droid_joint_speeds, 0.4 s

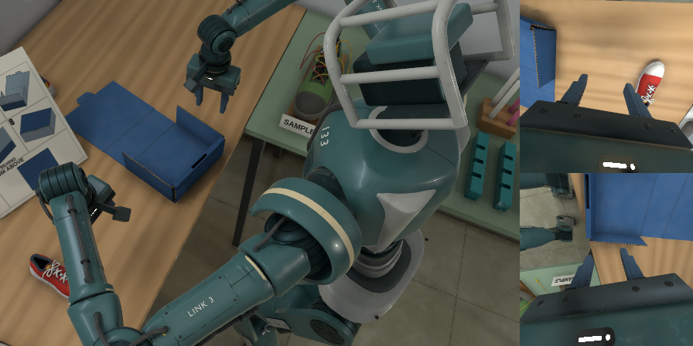R joints 112 15 -112 96 111 -72 -37, 433 -17 965, 0 0 -100, 94 35 0, 48. L joints 60 77 -59 108 94 -88 -142, 404 358 930, 1 -19 -98, -14 97 -19, 66. Torso joints 374. Base. Camera -32 585 1838, 25 -50 -83, -78 -61 13

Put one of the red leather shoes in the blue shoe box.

[0.06, 0.45, 0.03, 0.02, -0.02, -0.21, -0.95, 0.44, -0.01, 0.00, -0.05, -0.37, -0.38, -0.14, -0.31, 0.32, 0.001, 0.000, 0.000, 0.000]
